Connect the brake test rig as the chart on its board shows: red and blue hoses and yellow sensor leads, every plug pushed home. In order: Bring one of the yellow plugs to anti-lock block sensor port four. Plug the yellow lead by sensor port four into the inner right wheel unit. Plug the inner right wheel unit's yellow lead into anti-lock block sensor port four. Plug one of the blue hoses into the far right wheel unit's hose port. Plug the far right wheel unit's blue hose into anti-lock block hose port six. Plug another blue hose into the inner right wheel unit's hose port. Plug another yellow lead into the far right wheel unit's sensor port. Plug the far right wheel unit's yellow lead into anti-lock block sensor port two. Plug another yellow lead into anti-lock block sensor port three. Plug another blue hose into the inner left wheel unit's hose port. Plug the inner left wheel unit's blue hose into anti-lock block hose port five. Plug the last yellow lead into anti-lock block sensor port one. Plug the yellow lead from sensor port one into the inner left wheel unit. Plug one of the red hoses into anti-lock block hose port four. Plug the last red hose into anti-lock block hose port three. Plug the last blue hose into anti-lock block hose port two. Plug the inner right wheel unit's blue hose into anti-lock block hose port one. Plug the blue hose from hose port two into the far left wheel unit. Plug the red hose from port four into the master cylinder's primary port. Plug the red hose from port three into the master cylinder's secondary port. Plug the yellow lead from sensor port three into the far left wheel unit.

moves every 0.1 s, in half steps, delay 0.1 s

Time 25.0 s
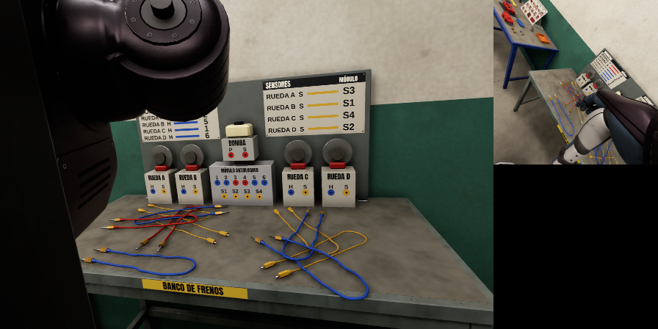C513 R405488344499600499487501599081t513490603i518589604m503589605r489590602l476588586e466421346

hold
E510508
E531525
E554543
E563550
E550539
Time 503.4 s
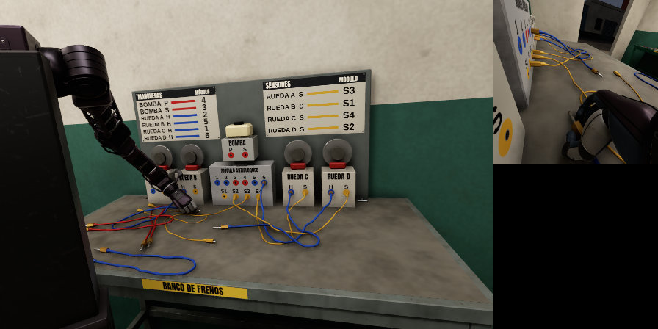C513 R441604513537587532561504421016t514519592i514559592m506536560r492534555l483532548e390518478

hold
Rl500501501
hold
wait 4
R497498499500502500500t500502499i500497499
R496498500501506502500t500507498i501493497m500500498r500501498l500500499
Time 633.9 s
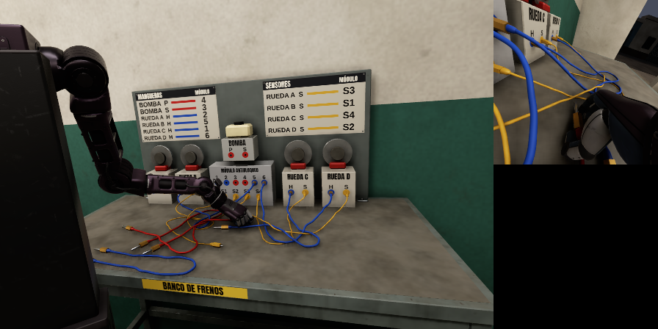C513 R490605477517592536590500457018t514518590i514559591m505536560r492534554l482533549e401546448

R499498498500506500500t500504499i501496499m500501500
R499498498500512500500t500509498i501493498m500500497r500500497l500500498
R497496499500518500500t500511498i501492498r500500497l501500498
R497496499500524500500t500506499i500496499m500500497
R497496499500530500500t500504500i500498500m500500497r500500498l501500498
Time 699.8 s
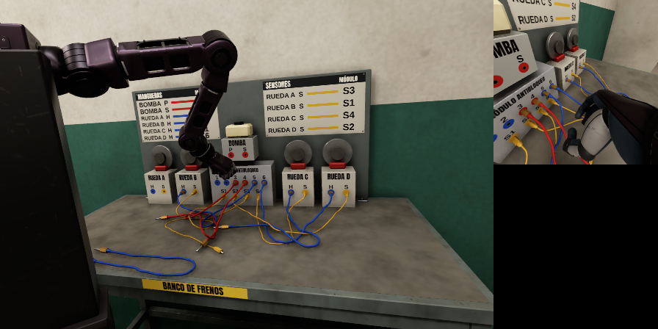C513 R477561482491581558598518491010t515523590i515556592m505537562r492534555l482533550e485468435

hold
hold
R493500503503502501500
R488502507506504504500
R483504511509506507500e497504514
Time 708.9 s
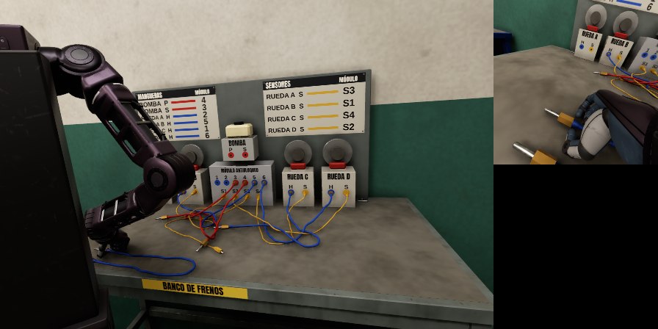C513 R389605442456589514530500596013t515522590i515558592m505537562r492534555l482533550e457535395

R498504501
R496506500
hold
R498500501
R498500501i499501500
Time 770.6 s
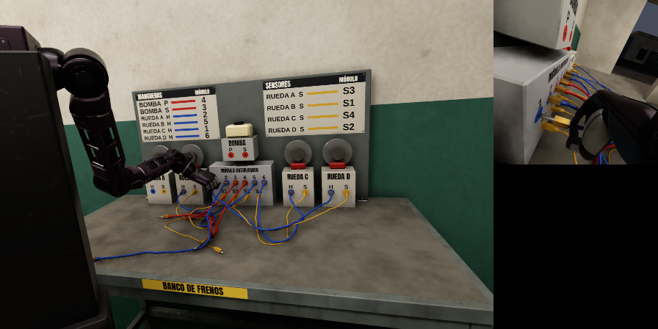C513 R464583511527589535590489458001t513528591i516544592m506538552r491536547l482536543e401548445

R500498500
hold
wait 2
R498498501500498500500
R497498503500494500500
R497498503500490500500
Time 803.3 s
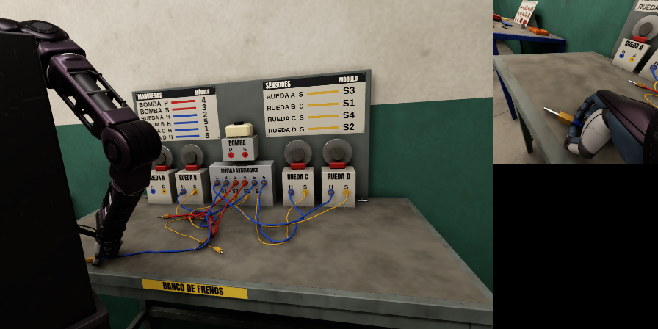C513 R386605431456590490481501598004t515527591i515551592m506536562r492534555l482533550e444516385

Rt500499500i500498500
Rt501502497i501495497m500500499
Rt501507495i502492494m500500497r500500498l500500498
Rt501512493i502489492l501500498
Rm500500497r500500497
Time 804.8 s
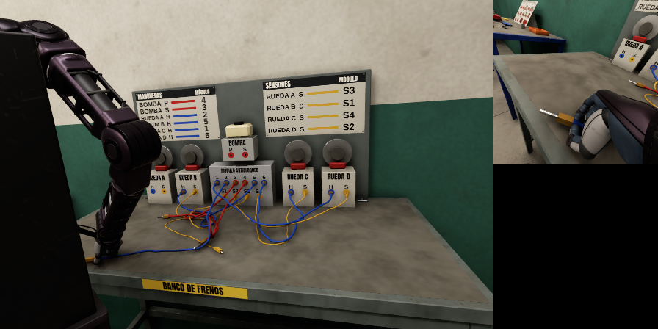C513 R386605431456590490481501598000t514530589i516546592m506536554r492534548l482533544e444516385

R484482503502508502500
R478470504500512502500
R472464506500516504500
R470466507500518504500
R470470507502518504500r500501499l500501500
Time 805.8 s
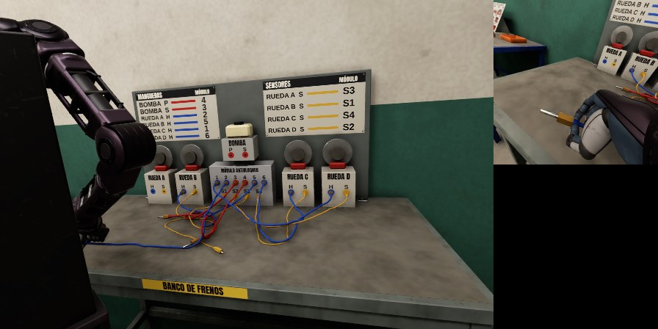C513 R376594435453588506507497600000t514530589i516546592m506537553r491536547l482535543e441517382

R485486533504522500500e483518509
R485488537506522499500e481520512
R483488540506524499500e479524518
R485490541506524499500e477524518
R488492543504524500500e478524520
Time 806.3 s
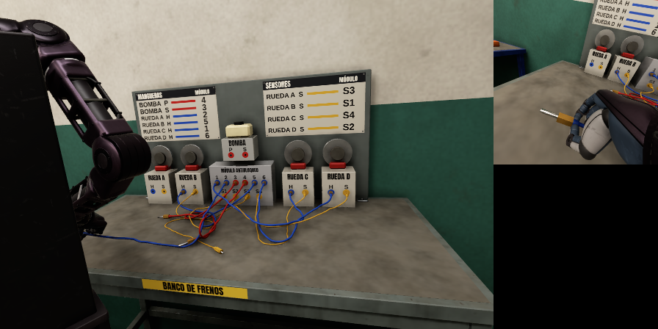C513 R373591444455587519527493596000t514530589i516546592m506537553r491536547l482535543e437522386

R488494543504522500500e478524526
R488494543504522500500e476524524
R487494541500522500500e476522528
R487494541498522502500e479522534
R487494541496520502500e479522532
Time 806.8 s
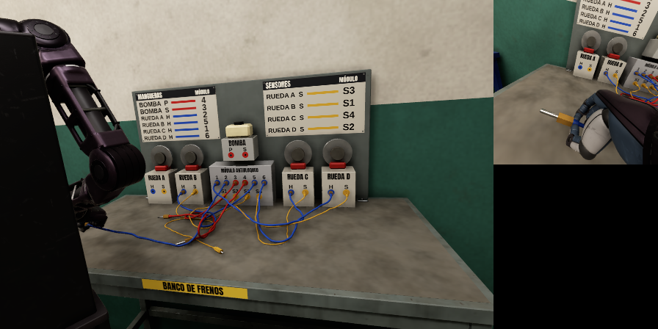C513 R371589455460586530546490588000t514530589i516546592m506537553r491536547l482535543e431528392

R490494543496520502500e472520522
R492494543496520502500e467520519
R492496543496520502500
R492496545496520502500
R492496547496520502500
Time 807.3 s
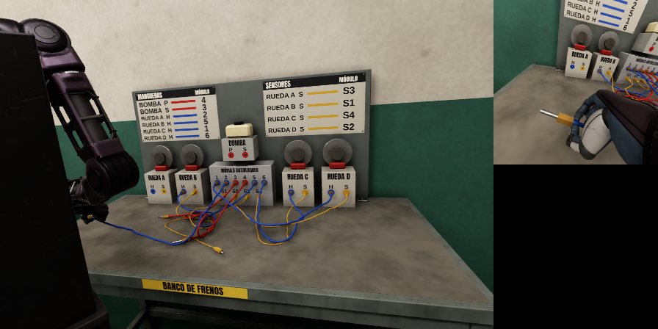C513 R369588466463586534561495579000t514530589i516546592m506537553r491536547l482535543e424534398

R492498547498522502500
R492498549498522502500
R494496551496520502500
R496498550496520502500
R496498543498516502500e473508534
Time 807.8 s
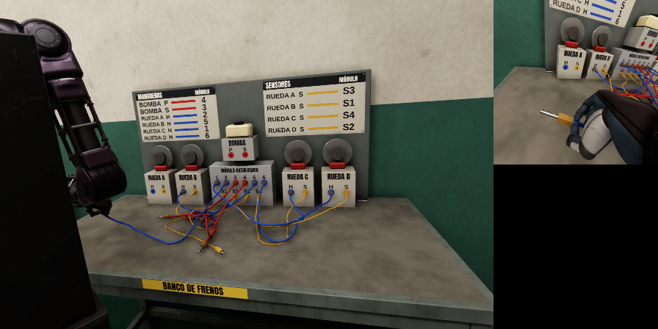C513 R367587479468587538575499567000t514530589i516546592m506537553r491536547l482535543e414538404

R497500530498512502500
R497498516
hold
hold
R498500498
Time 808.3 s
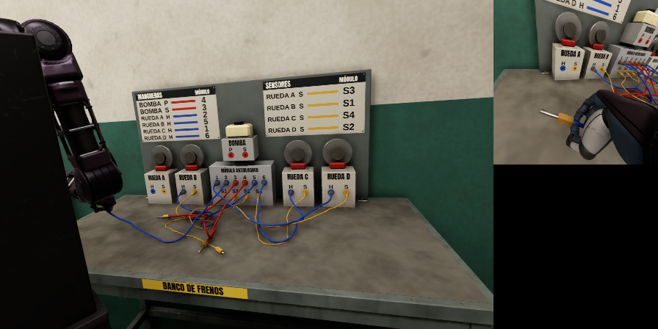C513 R367587486470587539580501560000t514530589i516546592m506537553r491536547l482535543e410539409

hold
R497500506500502500500
R493500517500504500500
R489502531498504500500
R486502543498506500500
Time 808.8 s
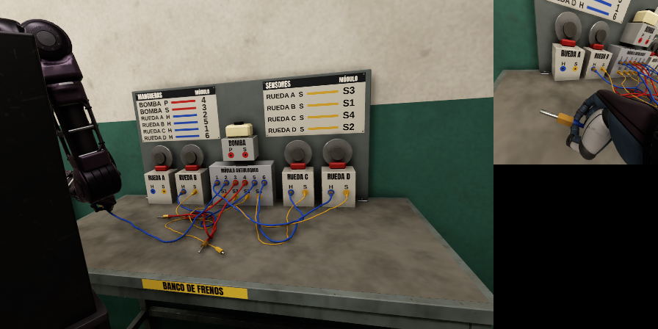C513 R366587488470587540581501559000t514530589i516546592m506537553r491536547l482535543e408540410

R488502551498508502500
R490502551498508502500
R492502549498506502500
R494502545498506502500
R496502543498508502500
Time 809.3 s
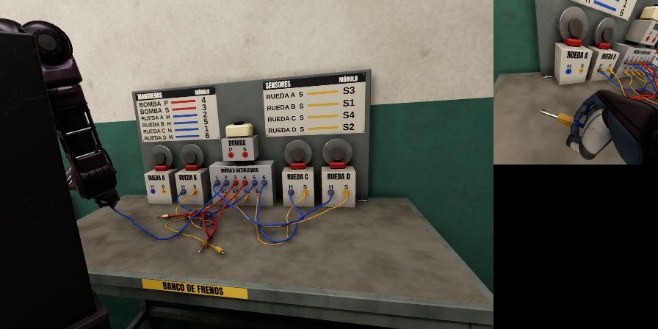C513 R364588501471587540584503554000t514530589i516546592m506537553r491536547l482535543e401540420

R498500542498508502500
R499500540498508502500
R501500536498508502500
R505502532498510504500
R507502530497514506500
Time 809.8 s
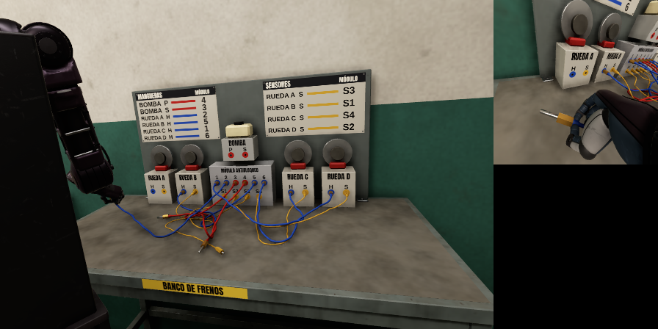C513 R364589511472587540588506548000t514530589i516546592m506537553r491536547l482535543e395539428

R510502527495518508500e489492531
R512502527495520510500
R516502525497520510500
R516500523495520510500
R516500521495522510500
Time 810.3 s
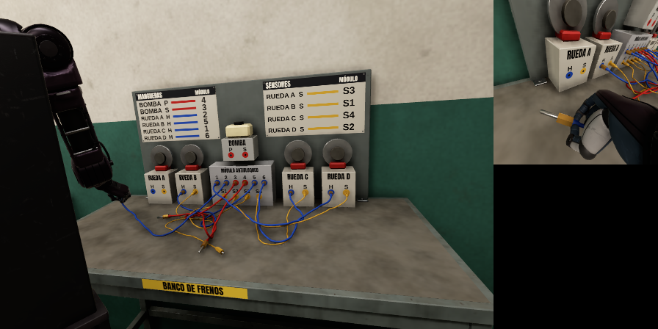C513 R367589518471586542593515533000t514530589i516546592m506537553r491536547l482535543e392537435

R515500517495522510500
R517500513497522510500
R517502507497520510500
R516504505497522508500
R518504502497522506500
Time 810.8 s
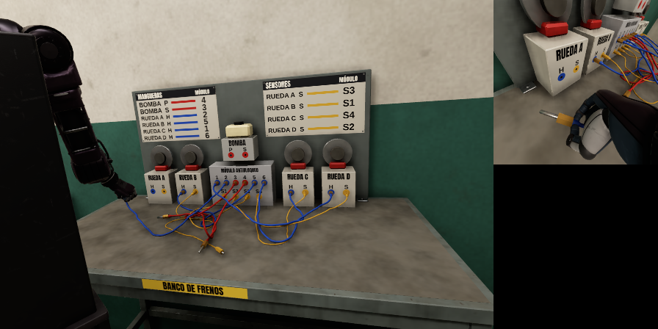C513 R371590522471585544596525514000t514530589i516546592m506537553r491536547l482535543e389536440

R522504500497522506500
R524504496497522508500
R528504496497522508500
R528506494497522508500
R526506496497522506500
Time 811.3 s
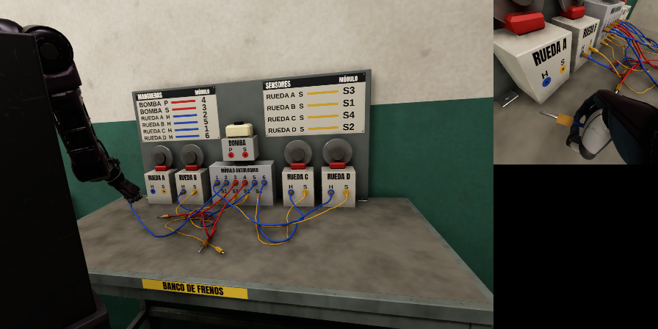C513 R377591522474585546595532495000t514530589i516546592m506537553r491536547l482535543e388535441

R524506496497522506500
R524504498497522508500
R522504498497524508500
R518502500497524508500
R512500505497522506500
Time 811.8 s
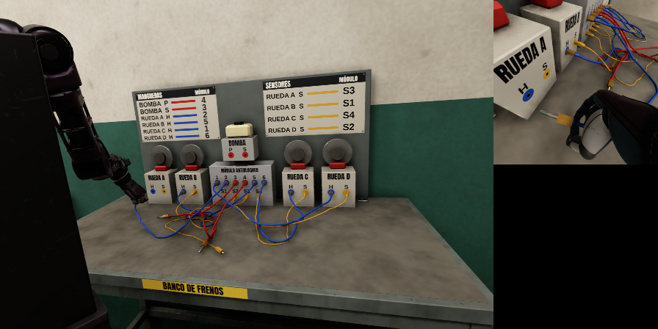C513 R383593522477585548589538475000t514530589i516546592m506537553r491536547l482535543e388534443

R511500509497518506500
R507498511498512504500
R505498510
R500498504500502500500
hold
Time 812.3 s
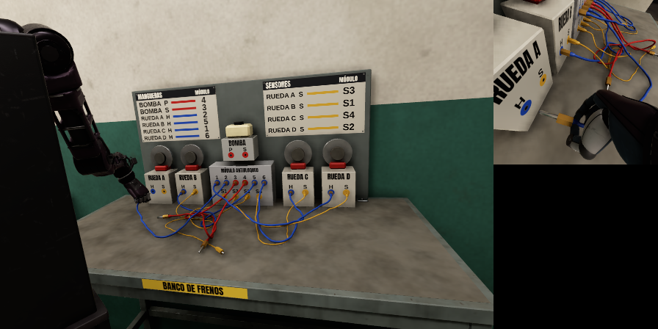C513 R386593525480585549584541465000t514530589i516546592m506537553r491536547l482535543e387532447

hold
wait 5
R500498500
R502498502
R502498504498502500500
R501498506496502502500
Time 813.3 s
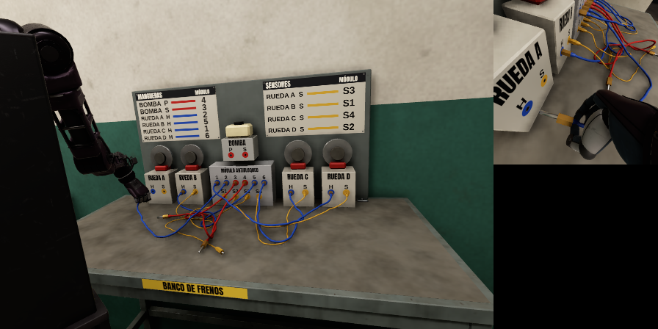C513 R386593525480585549584541464000t514530589i516546592m506537553r491536547l482535543e387531448

R499498508
R499496508498502500500
R501496506498502500500
R501496506496502502500
R500498504
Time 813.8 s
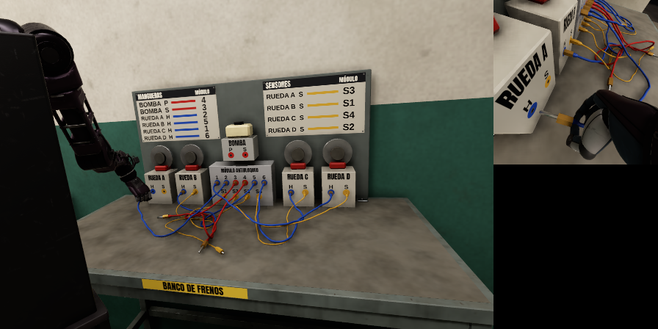C513 R386593527480586547583541462000t514530589i516546592m506537553r491536547l482535543e386529452

R500498504
hold
hold
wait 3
R498498500
hold
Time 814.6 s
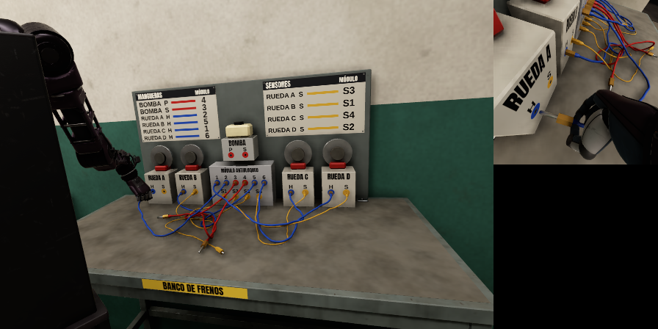C513 R386593528479586547583541461000t514530589i516546592m506537553r491536547l482535543e386528454

hold
R500498500
R500498502
hold
R500500500
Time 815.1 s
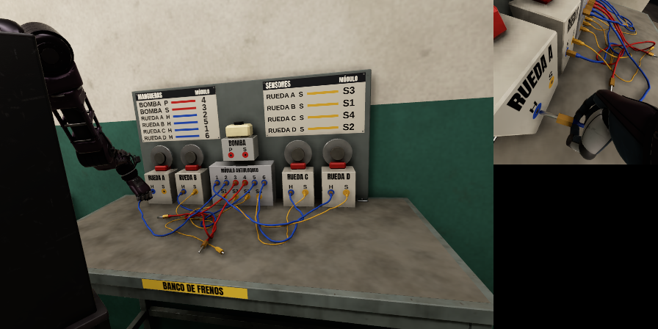C513 R386593529479586547583541461000t514530589i516546592m506537553r491536547l482535543e386527455

R500500500
hold
R500498500
R500498500
R500498502
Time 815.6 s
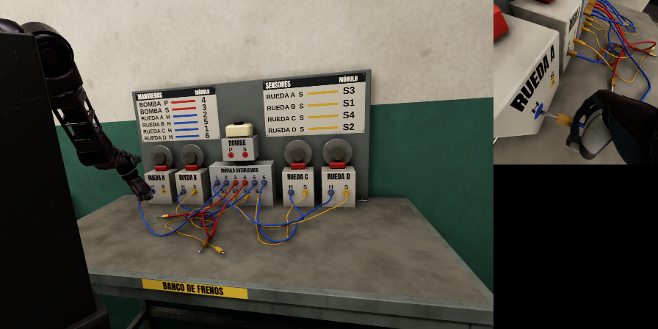C513 R386593530479586547583541461000t514530589i516546592m506537553r491536547l482535543e386527455

hold
R500498502
R500498502
R500498502
hold
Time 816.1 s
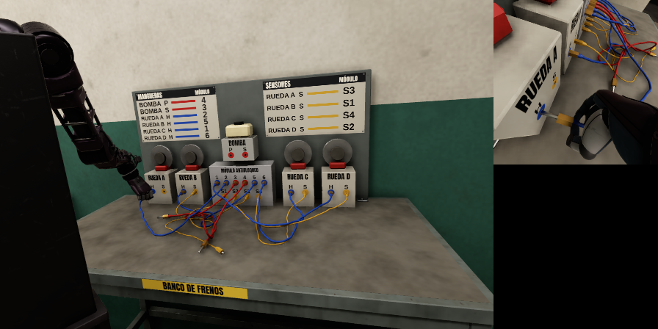C513 R386593531479586547583541461000t513530589i516546592m506537553r491536547l482535543e386526456

R500498500
hold
hold
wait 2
R500496498504496498500
R500496500508494497500
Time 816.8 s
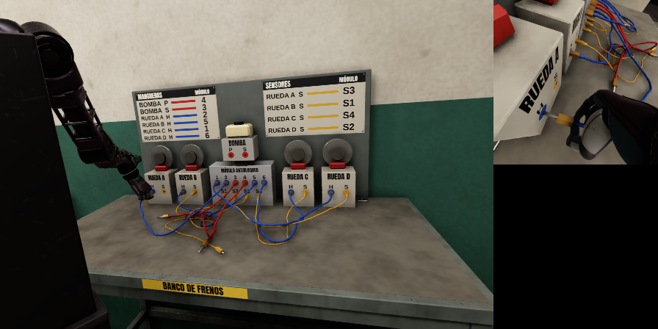C513 R386593531479586547583541461000t513530589i516546592m506537553r491536547l482535543e386526457

R500496500510494499500
R500496502510494499500
R502496502510492497500
hold
R500498502
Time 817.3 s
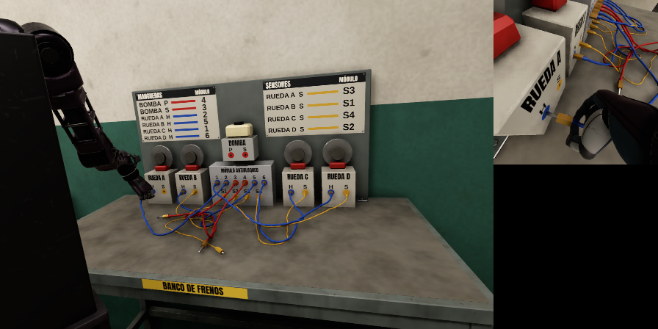C513 R387592532478583552585542469000t514530589i516546592m506537553r491536547l482535543e387528453

R500498504502498500500
hold
R500498502
hold
hold
R500498498
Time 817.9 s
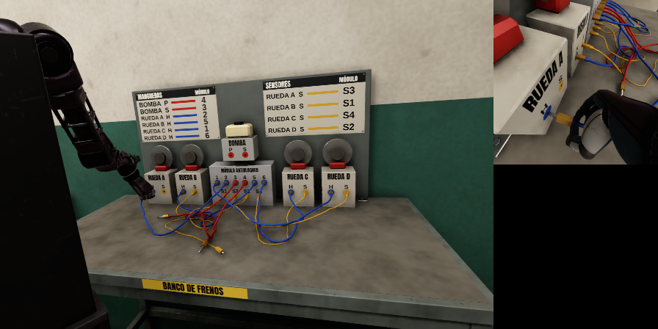C513 R387592532477582552586542471000t514530589i516546592m506537553r491536547l482535543e387528453

hold
hold
hold
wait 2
R500498504
R501498508t502514493i503485490
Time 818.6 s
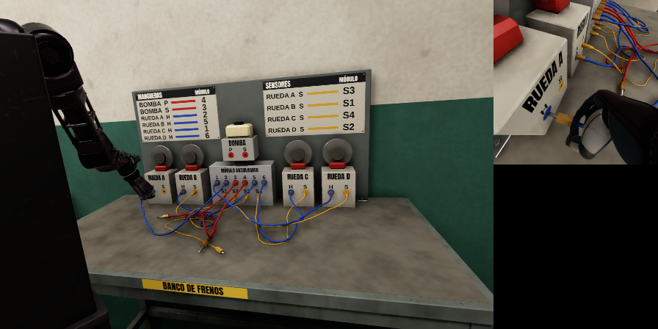C513 R387592532477582552586542471000t514530589i516546592m506537553r491536547l482535543e387529453

hold
hold
hold
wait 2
R501498506
R501498510
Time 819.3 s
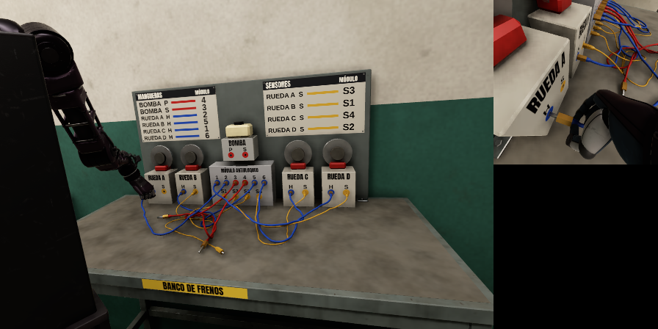C513 R387592533477582552586542471000t514530589i516546592m506537553r491536547l482535543e387528454

R501498510
hold
hold
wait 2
R503498510
R503496514
